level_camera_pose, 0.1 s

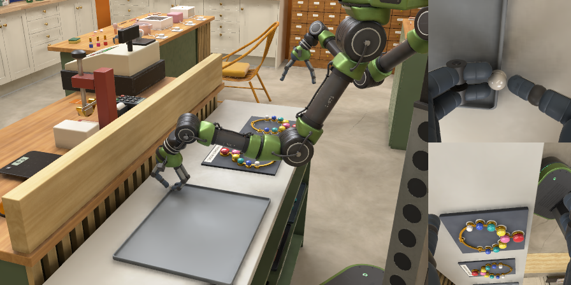R 390 616 2105, -8 97 -25, 95 0 -32, 126, tips 0 -75 146, 12 74 147, -12 74 147. L -144 773 1360, 2 100 -1, -94 2 34, 15, tips 0 16 129, 12 -16 130, -12 -15 131. Base. Camera 1608, 0 41 91, 100 0 0
R598654776492597475595500468126t500500500i500500500m500500500 L464693590502600499406502534015t500500500i500500500m500500500 B500500500

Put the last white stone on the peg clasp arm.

L464694590504600499406504534015
